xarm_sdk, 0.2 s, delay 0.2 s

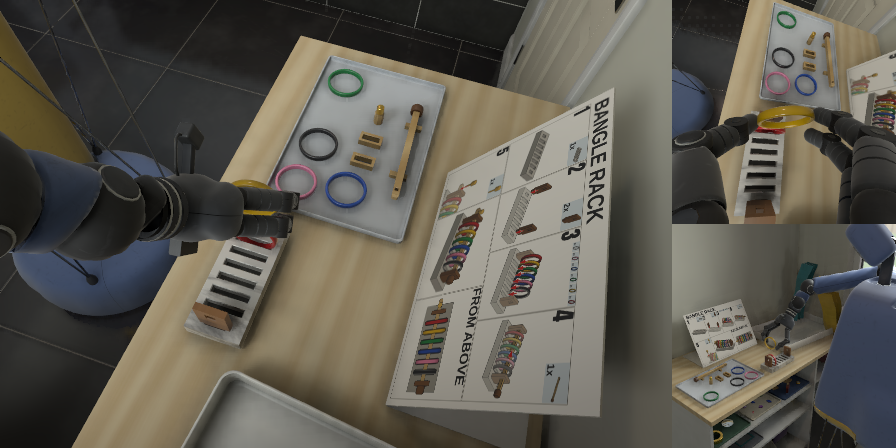R 704 -190 150, 13 62 -78, 97 7 22, 63, tips 0 -44 174, 15 45 176, -15 39 175. Base. Camera 900 -469 678, -13 48 -86, 93 36 6
arm.set_servo_cartesian([703.9, -189.7, 150.3, 164.5, -36.1, 103.6])
arm.set_gripper_position(354)
arm.move_thumb(0.0, -43.7, 174.2)
arm.move_index(15.2, 45.5, 176.2)
arm.move_middle(-15.2, 38.9, 175.0)
base.move(0.0, 0.0, 0.0)

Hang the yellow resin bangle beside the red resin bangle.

arm.set_servo_cartesian([695.3, -213.0, 131.1, 176.2, -39.7, 87.1])
arm.set_gripper_position(272)
arm.move_thumb(0.0, -38.9, 173.7)
arm.move_index(15.2, 37.4, 175.2)
arm.move_middle(-15.2, 38.6, 175.0)
